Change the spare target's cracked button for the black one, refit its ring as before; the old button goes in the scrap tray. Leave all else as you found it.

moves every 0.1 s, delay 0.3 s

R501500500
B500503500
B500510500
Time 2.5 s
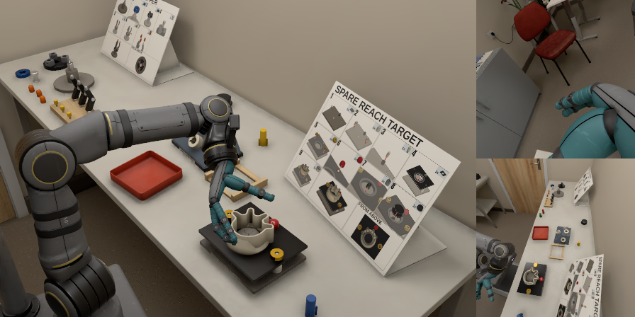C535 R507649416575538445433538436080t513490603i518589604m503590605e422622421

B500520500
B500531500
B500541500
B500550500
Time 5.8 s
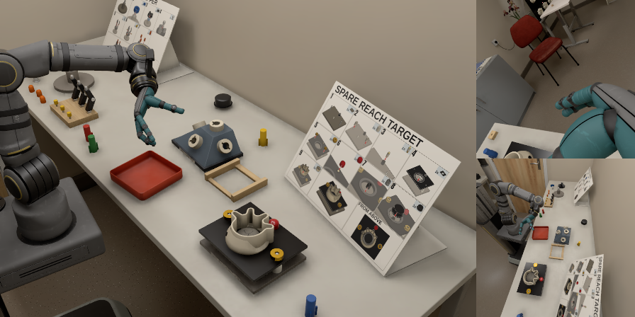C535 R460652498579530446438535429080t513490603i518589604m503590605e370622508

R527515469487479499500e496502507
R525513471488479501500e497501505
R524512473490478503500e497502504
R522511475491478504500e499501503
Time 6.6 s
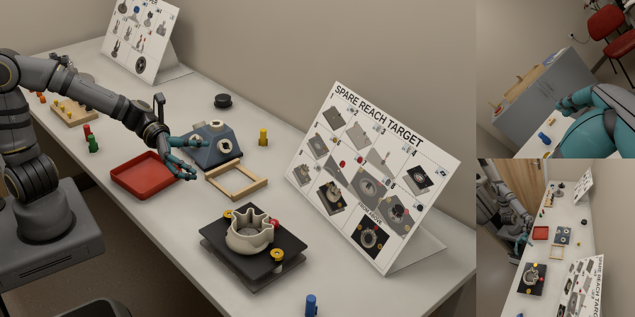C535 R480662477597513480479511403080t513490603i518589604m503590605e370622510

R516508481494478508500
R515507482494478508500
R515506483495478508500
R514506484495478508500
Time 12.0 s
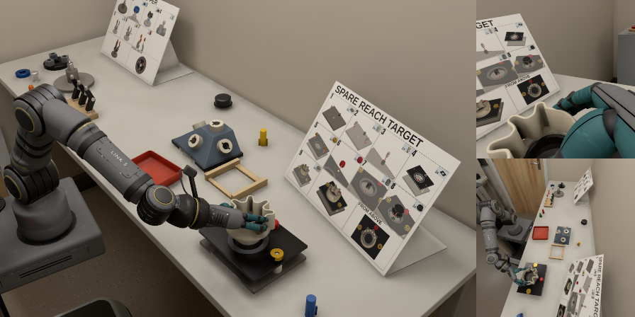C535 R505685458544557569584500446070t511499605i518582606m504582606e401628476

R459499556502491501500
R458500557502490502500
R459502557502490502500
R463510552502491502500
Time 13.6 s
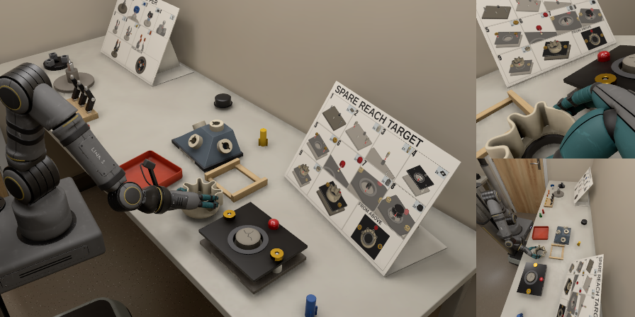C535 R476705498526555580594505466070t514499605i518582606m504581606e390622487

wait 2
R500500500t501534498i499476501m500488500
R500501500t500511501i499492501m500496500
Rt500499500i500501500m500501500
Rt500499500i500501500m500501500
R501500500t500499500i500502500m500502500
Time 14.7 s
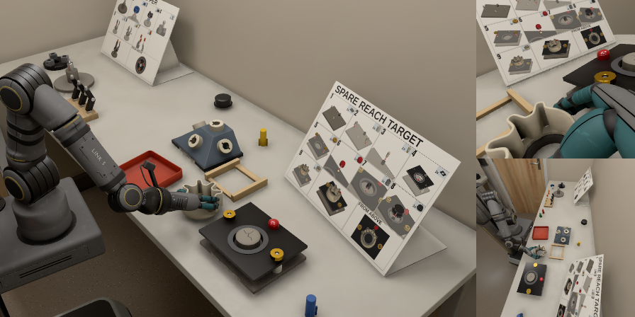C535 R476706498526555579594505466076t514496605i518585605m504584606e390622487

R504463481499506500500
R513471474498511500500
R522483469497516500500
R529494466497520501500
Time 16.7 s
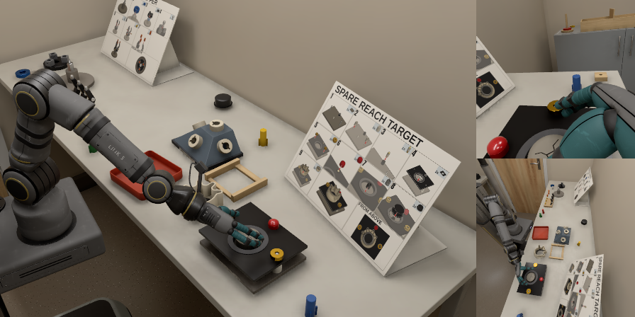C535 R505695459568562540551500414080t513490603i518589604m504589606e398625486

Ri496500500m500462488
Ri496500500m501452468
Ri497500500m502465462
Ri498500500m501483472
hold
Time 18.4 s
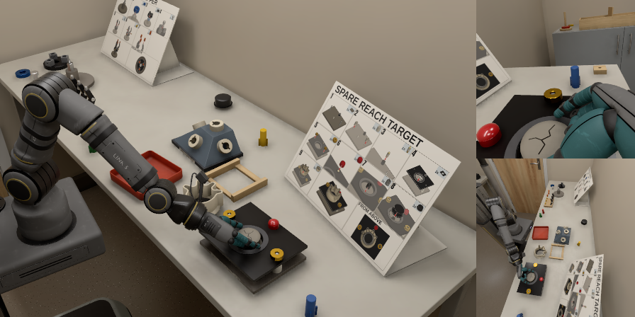C535 R506702459568562539550499413042t513501605i513576606m505537562e403626486

Rt500507500i501488500m500500498
Rt500513499i501485499m500500497
Rt500514499
R500497501t500515499i500486498m500500497
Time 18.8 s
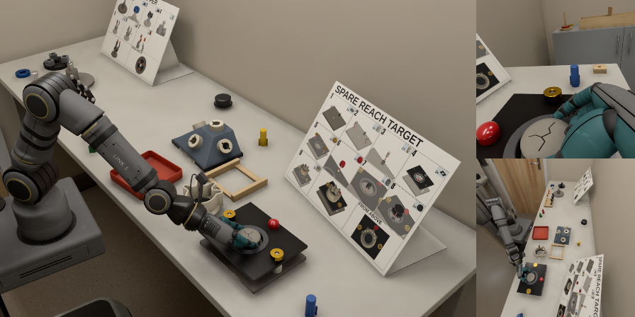C535 R505703459568562539550499413035t513506605i513571605m505537562e403627486

R500492501i501486498
R500486501m501500497
R500479501
R499470502
R497463504500501500500t501515499m500500498
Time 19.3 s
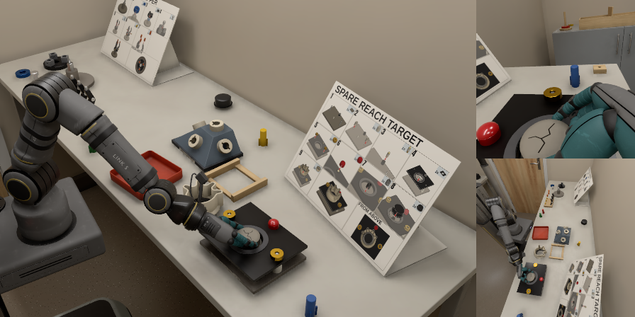C535 R505702459568562539550499413034t513506605i512569605m505537558e402626486

R491468510500502500500
R485479517500504500500
R480490522500505500500m500500498
R478494525500505500500
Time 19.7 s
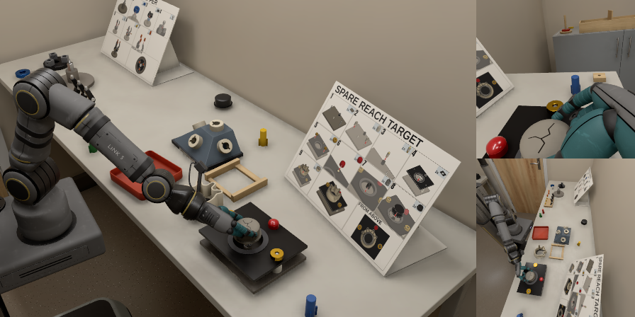C535 R505694459568562539550499413034t513506605i513569605m506537556e397624487

R477496525501505500500
R477499526501505500500
R477501526501506500500
R478502526500506501500
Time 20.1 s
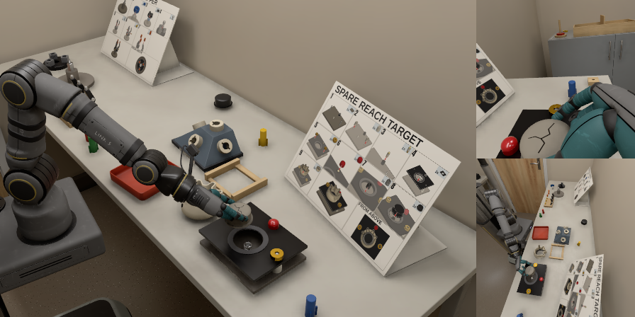C535 R500688464570562536546499411034t513506605i513569605m506537554e389621492

R475501533500507501500
R469500544500509501500
R465500556500510501500
R463501562500511501500
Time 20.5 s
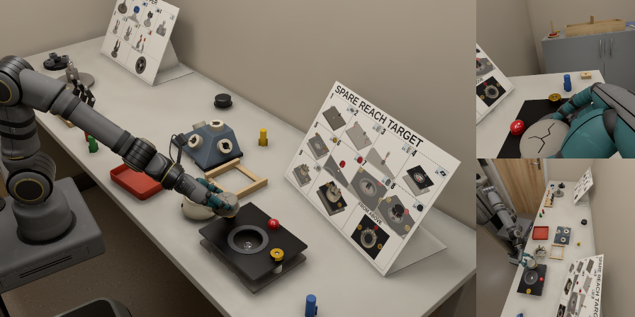C535 R493687473572561532541500409034t513506605i513569605m506537553e380620492

R463502564500512501500
R463501564500512501500
R458500561500512501500t502515499m500501499
R454500556500511501500
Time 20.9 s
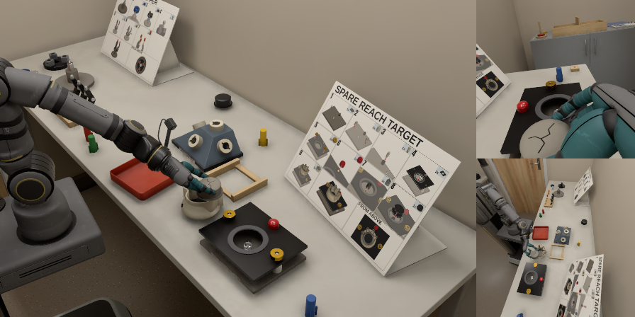C535 R481687490575561523530500405034t513506605i513569605m506537553e371620492

R447500549500511500500
R442500543501511500500
R440502537501511500500
R440506534501510500500
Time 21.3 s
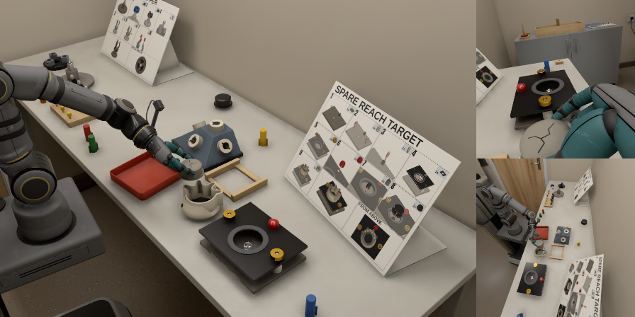C535 R470687507577562514518500402034t513506605i513569605m506538553e369620492

R446513532500509500500
R455521530500507500500
R467525527500505501500
R477526522
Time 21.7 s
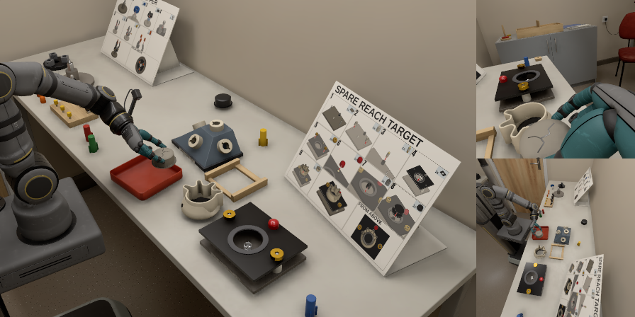C535 R448688522579562504505500400034t514506605i513569605m506538552e369620493

R486519515501502500500
R493512508
hold
hold
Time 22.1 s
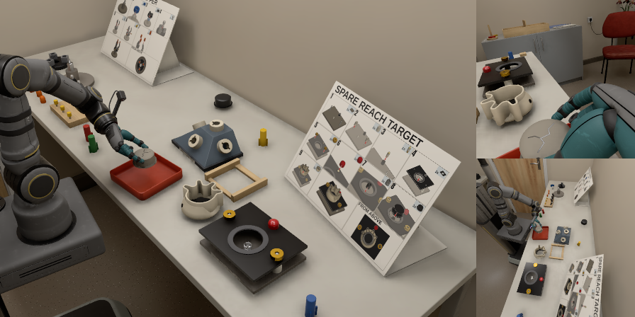C535 R435695531578562498498500400034t514506605i513569605m506538552e376620501

hold
hold
hold
R501499500
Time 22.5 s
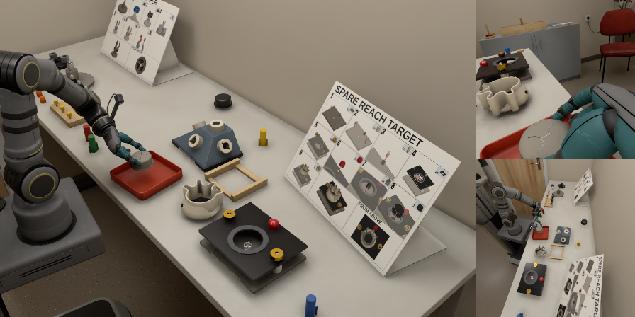C535 R433698533579562498497500400034t514506605i513569605m506538552e379621504

R502499500
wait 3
R501501499
R500509499
R500518498
R500524498
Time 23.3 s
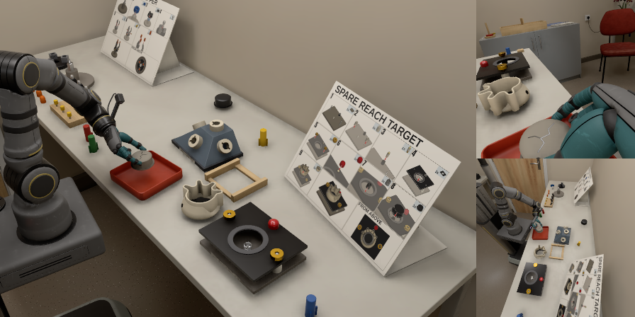C535 R433698533579562498497500400034t514506605i513569605m506538552e379621504

R500524498500500501500
R500519499
R500514499
R500508500
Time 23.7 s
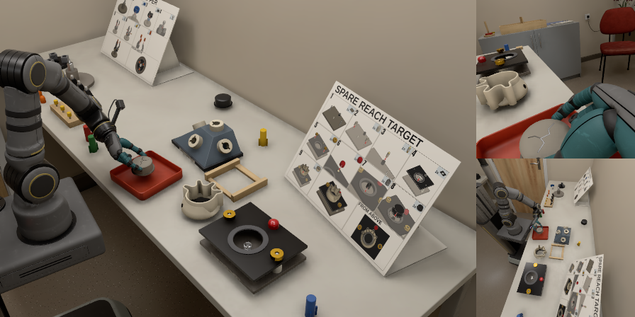C535 R433704533579562498497500400034t514506605i513569605m506538552e381621506

hold
hold
hold
Rt500508500i500493500
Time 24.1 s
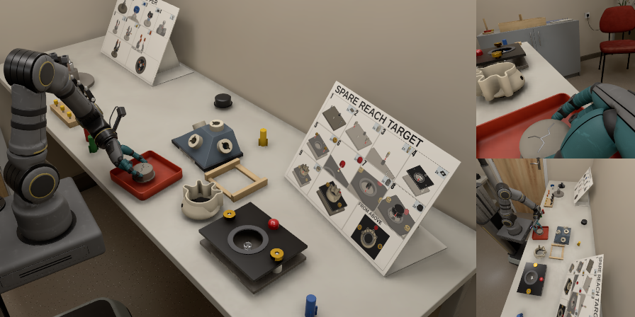C535 R433708533578562498497500400034t514506605i513569605m506538552e385622510

R501499500t499500500i499500500
R501498500t500499500i500501500
R501496499t500498500i500501500
R501486499t501498500i501502500
R501473499t500497500i500502500
R501458500t500495500i500507500m500499504
R502450501500499500500t500497500m500498506
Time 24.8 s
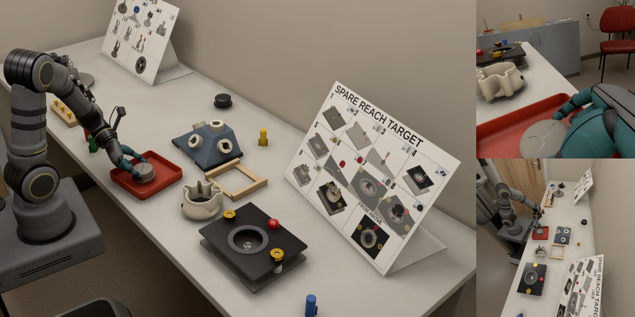C535 R433708533578562498497500400037t513504605i513571605m506538552e385622510

R506449509500496499500t500499500m500499507
R512456520500492499500m500500505
R520471537500487499500t499500500m500500504
R527485549500483499500
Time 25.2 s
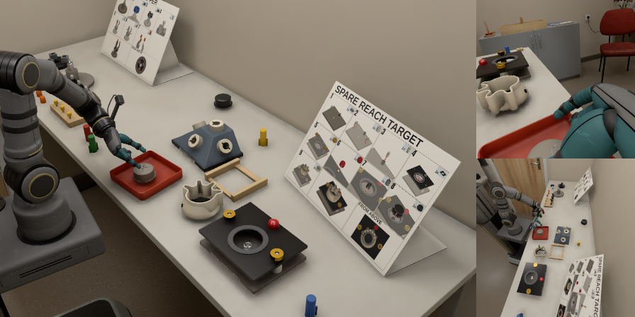C535 R433697533578562498498500400044t513500605i513577605m506537555e377620502

R532496558501479498500m500500502
R533500561501478498500
R533501562501477498500
R533501562501477498500
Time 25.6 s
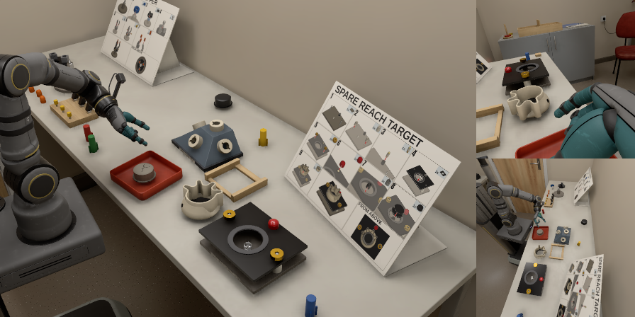C535 R438685543578562508509501400044t513500605i513578605m506536561e376620501

R534501562502476498500
R534501562502477498500
R534501561502477498500
R534501562502477498500
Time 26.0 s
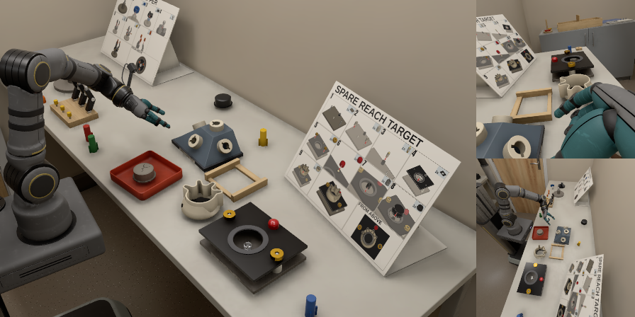C535 R449685564575561527533501406044t512500605i513578605m506537562e384622509

R534501561502476498500
R535501562502476498500
R535500562502476498500
R535501562502477499500
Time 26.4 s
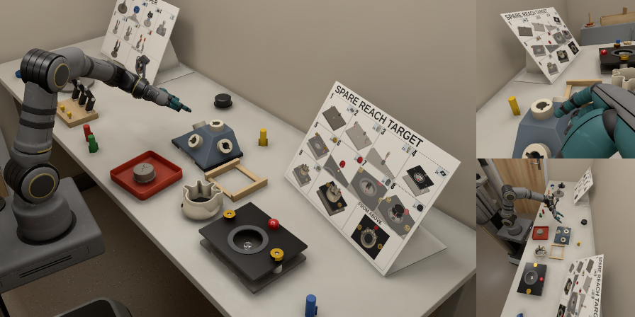C535 R460685584567559546556501417044t512500605i513578605m506537562e392626516

R535502562502477499500
R534505560502478499500
R531511555502480498500
R527520549502484498500
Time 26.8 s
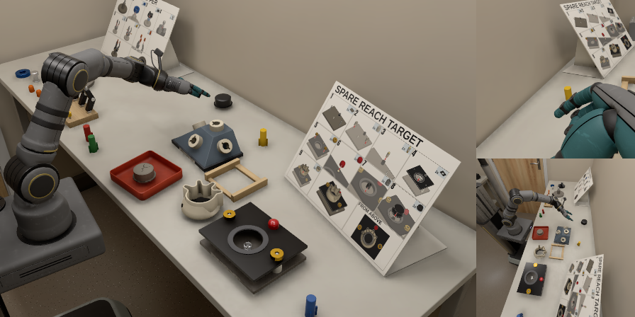C535 R471685606554557562575501434044t512500605i513578605m506537562e400632524

R523529541502488499500
R519536534501491499500
R515535526501494500500
R510530520501495500500
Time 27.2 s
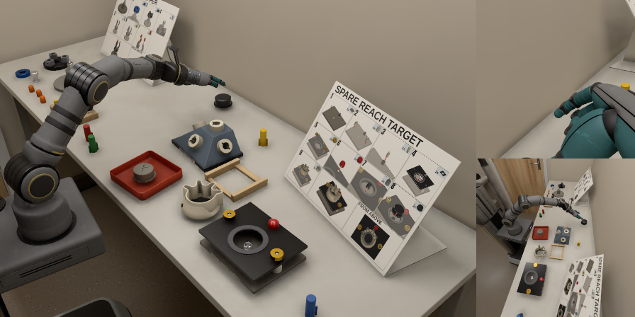C535 R481688625539556573588500452044t512500605i513578605m506537562e409643532

R506519512
hold
R501503501
hold
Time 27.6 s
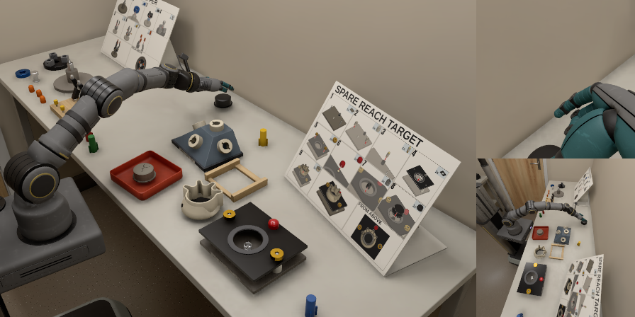C535 R486699635533555576592500460044t512500605i513578605m506537562e413656539

hold
hold
hold
R499499499
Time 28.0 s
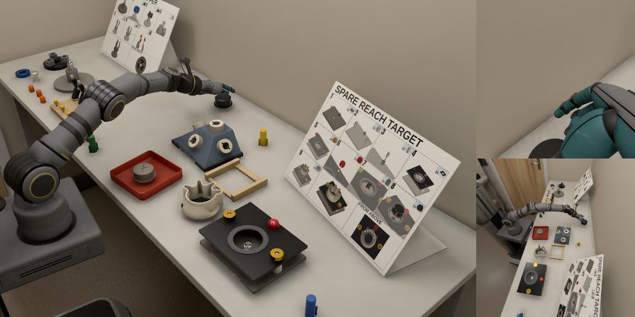C535 R487701636532555577592501461044t512500605i513578605m506537562e414659540

hold
hold
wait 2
R501506500500500499500
R501513501
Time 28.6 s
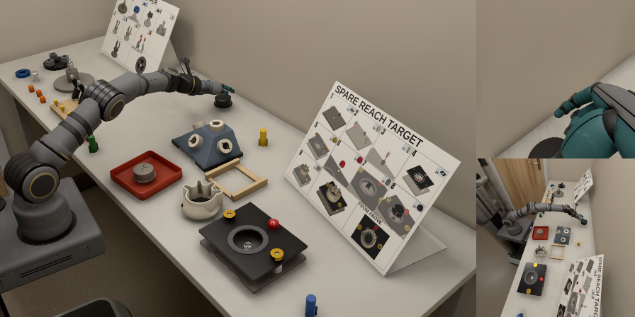C535 R486701636532555577592501461044t512500605i513578605m506537562e414658540

R501519502
R501519502
R501516501
R500511500t500502500i500497500
R500507499t500507500i500492500
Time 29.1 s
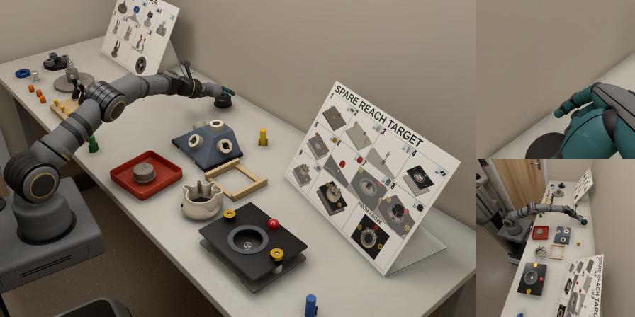C535 R487705637533555577592500461044t512500605i513578605m506537562e414660541

R500504499t500505500i500498500
Rt500504500i500496500m500500499
Rt500509500i500491500m500500498
Rt501513499i501485499m500500497
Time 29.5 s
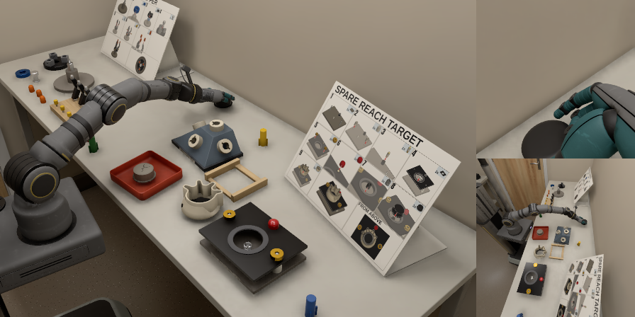C535 R487709637533555577592500461043t512501605i513577605m506537562e414663542

Rt501513499
Rt501514499i501486499m500500497
Rt500514499
R501493499m500500497
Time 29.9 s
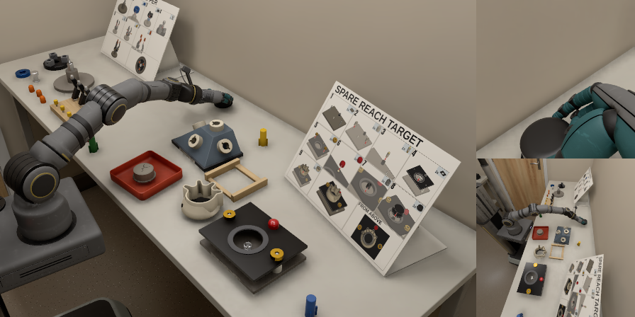C535 R486710637533555577592500461034t513507605i513570606m506537560e414663542

R501481499
R501465499
R500452499t501514499m500500498
R500444499
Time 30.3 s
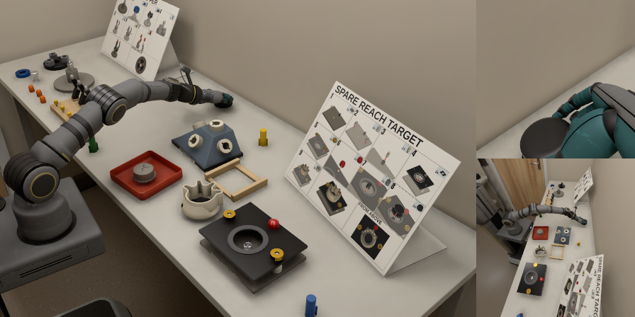C535 R486710637533555577592500461033t513507605i513570606m506537557e414663542

R500441499
R501445491500501500500m500501498
R502454476500503500500
R504469458500506500500
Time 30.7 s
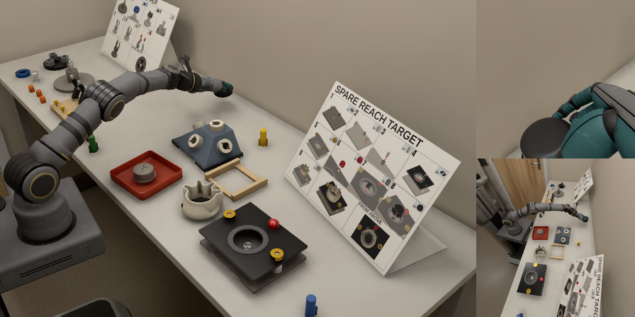C535 R487697637533555577592500461033t512507605i513570606m506537555e414658540

R506482443500508500500
R507493434499510500500
R507498429499510501500
R507500428499510501500
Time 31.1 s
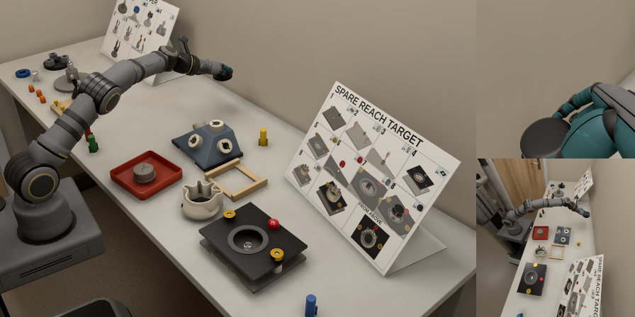C535 R487681631535554576591500459034t512507605i513570606m506538553e413649535

R508501428499510501500
R508501428499510501500
R508501428499511501500
R507500428499511501500
